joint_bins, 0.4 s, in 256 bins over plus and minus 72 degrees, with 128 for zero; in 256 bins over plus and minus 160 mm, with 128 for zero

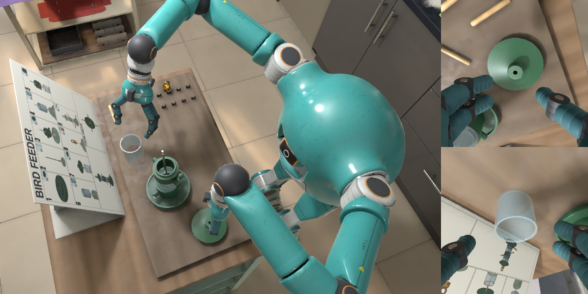R joints 119 85 -74 102 108 -70 -92, 572 -216 115, 32 35 -88, -73 68 1, 81, tips 0 -50 145, 12 49 147, -12 49 147. L joints 132 67 -75 112 -69 92 137, 451 114 124, 9 -5 -99, 48 88 0, 44, tips 0 31 146, 12 -30 147, -12 -30 147. Torso joints 380. Base. Camera 597 357 1019, -23 -41 -88, -93 37 7

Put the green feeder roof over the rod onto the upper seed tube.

121 121 126 127 122 136 130 167 128 128 128 128 128 128 128 128 128 128 128 128 128 128 128 128 88 128 128 128 128 128 128 128 128 128 128 128 128 128
